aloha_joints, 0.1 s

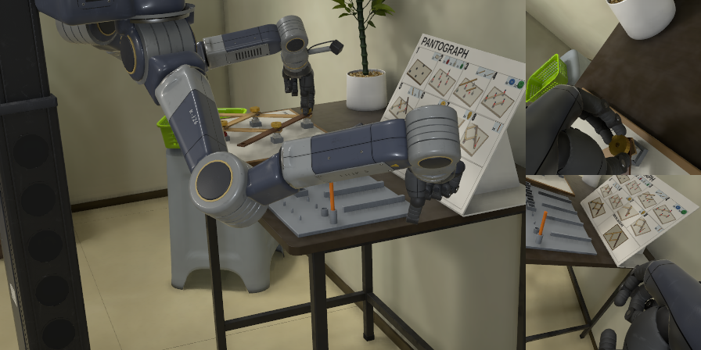R joints 87 59 -44 58 93 -109 -73, 360 -523 133, 6 30 -95, 70 67 26, 16, tips 18 25 107, 17 69 107, 6 43 74, -10 40 66, -22 39 60. L joints 33 61 -62 63 14 -88 74, 637 335 65, 0 1 -100, -56 -83 -1, 16, tips 15 -31 124, 25 -62 125, 6 -61 124, -10 -42 56, -22 -42 51. Torso joints 502. Base. Camera -366 -1539 629, 40 86 -33, 90 -44 -6
[0.568, 1.056, -1.074, 1.098, 0.251, -1.543, 1.287, 0.17, 0.015, -0.031, 0.124, 0.025, -0.062, 0.125, 0.006, -0.061, 0.124, -0.010, -0.042, 0.056, -0.022, -0.042, 0.051, 1.514, 1.036, -0.762, 1.015, 1.628, -1.909, -1.278, 0.17, 0.018, 0.025, 0.107, 0.017, 0.069, 0.107, 0.006, 0.043, 0.074, -0.010, 0.040, 0.066, -0.022, 0.039, 0.060, 0.502, 0.000, 0.000, 0.000]

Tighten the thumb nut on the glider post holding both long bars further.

[0.670, 1.035, -1.112, 1.187, 0.328, -1.412, 1.080, 0.01, 0.018, -0.058, 0.113, 0.022, -0.048, 0.120, 0.005, -0.050, 0.119, -0.010, -0.043, 0.056, -0.021, -0.042, 0.051, 1.514, 1.035, -0.763, 1.015, 1.627, -1.908, -1.280, 0.17, 0.018, 0.025, 0.107, 0.017, 0.068, 0.108, 0.006, 0.043, 0.074, -0.010, 0.040, 0.065, -0.021, 0.039, 0.060, 0.503, 0.000, 0.000, 0.000]
